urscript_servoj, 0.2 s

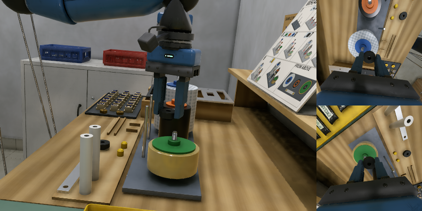R joints 8 14 85 0 -99 -78, 519 -280 154, 0 1 -100, -94 34 1, 33. L joints -27 22 87 0 -109 117, 511 0 231, 0 0 -100, -100 0 0, 34. Torso joints 843. Base. Camera 525 -860 303, -5 97 -24, 99 7 8
servoj([0.1476, 0.2490, 1.4768, 0.0066, -1.7309, -1.3662]) # right
rq_move(164) # right
servoj([-0.4662, 0.3841, 1.5241, -0.0038, -1.9097, 2.0333]) # left
rq_move(163) # left
set_torso([0.843])
set_base([0.000, 0.000, 0.0000])

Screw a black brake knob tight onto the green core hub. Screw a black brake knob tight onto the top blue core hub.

servoj([0.1438, 0.2780, 1.4134, 0.0064, -1.6922, -1.3625]) # right
rq_move(255) # right
servoj([-0.4579, 0.4193, 1.4558, -0.0046, -1.8719, 2.0249]) # left
rq_move(255) # left
set_base([0.000, 0.000, -0.0001])
